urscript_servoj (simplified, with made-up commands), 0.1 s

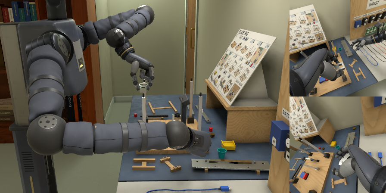R joints 20 62 -29 91 116 -48 17, 520 -273 943, -16 87 -47, 97 4 -24, 36, tips 15 22 124, 24 72 125, 6 73 125, -10 40 66, -21 39 60. L joints 107 11 -98 131 54 -77 135, 368 -107 1079, -1 -43 -91, -100 3 0, 11, tips 15 -29 124, 15 -64 125, 7 -45 62, -10 -43 55, -22 -42 51. Torso joints 731. Base. Camera 362 -1112 1362, 1 95 -30, 100 -2 -2
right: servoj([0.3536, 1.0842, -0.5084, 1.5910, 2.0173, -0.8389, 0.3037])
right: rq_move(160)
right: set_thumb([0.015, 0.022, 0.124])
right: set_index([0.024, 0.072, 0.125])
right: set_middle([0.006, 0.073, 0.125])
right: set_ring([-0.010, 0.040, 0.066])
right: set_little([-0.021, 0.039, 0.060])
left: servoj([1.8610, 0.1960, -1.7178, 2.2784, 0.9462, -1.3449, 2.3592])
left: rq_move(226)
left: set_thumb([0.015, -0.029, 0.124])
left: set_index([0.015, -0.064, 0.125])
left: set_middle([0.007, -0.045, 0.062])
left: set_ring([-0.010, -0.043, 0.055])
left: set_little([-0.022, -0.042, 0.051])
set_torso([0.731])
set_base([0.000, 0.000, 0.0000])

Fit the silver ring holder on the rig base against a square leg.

right: set_middle([0.006, 0.072, 0.125])
right: set_ring([-0.010, 0.041, 0.065])
left: servoj([1.8518, 0.1944, -1.7266, 2.2818, 0.9315, -1.3468, 2.3658])
left: rq_move(255)
left: set_thumb([0.016, -0.038, 0.121])
left: set_index([0.017, -0.054, 0.122])
left: set_ring([-0.010, -0.043, 0.056])
left: set_little([-0.021, -0.042, 0.051])
set_base([0.000, 0.000, 0.0002])
